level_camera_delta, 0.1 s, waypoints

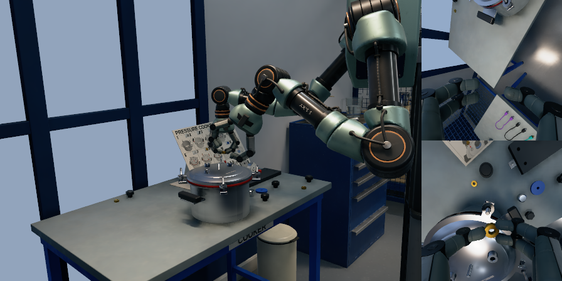R 39 357 1453, 0 100 0, 97 0 25, 13, tips 0 -17 129, 12 13 131, -12 13 131. L 26 240 987, -54 81 20, 76 58 -29, 34, tips 0 26 129, 12 -25 130, -12 -25 131. Base. Camera 556, -1 20 98, 100 4 0

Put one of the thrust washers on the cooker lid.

R494502500500499501487t500505498i500493496m500496498 L501500500500500500500t500500500i500500500m500499500 B500500500
